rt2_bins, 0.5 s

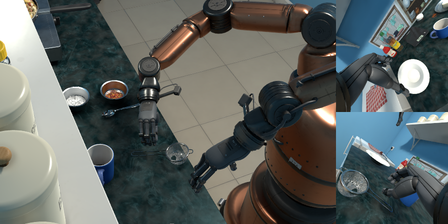R 577 -147 896, 6 56 -83, 54 68 50, 25, tips 13 21 105, 18 58 105, 3 58 105, -10 59 102. L 588 164 1138, 0 0 -100, -100 0 0, 81, tips 13 10 103, 18 -89 104, 3 -89 105, -11 -90 102. Camera 963 610 1924, -33 -60 -73, -91 42 7

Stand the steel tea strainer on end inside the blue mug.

0 128 131 107 130 127 130 177 128 128 128 128 128 128 128 128 128 128 128 128 128 128 128 128 128 128 0 128 128 128 128 128 128 128 128 128 128 128 128
